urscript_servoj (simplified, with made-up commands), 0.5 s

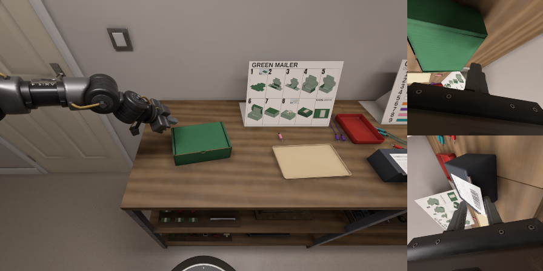R joints 88 90 -148 61 33 39 16, 417 -756 87, 80 25 -54, -56 0 -83, 35. L joints 94 35 -109 104 -33 -17 79, 625 118 148, 49 -46 -74, 86 40 33, 0. Torso joints 794. Base. Head 0 49. Camera 129 0 627, 66 0 -75, 0 -100 0
right: servoj([1.5314, 1.5641, -2.5749, 1.0699, 0.5743, 0.6825, 0.2726])
right: rq_move(174)
left: servoj([1.6402, 0.6178, -1.9088, 1.8207, -0.5742, -0.3044, 1.3875])
left: rq_move(255)
set_torso([0.794])
set_base([0.000, 0.000, 0.0000])
set_head([0.0022, 0.8487])

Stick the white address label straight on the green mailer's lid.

right: servoj([1.5633, 1.5851, -2.5359, 1.0909, 0.4815, 0.6990, 0.2123])
right: rq_move(255)
left: servoj([1.6404, 0.6155, -1.9087, 1.8193, -0.5755, -0.3046, 1.3888])
set_base([0.000, 0.000, -0.0006])
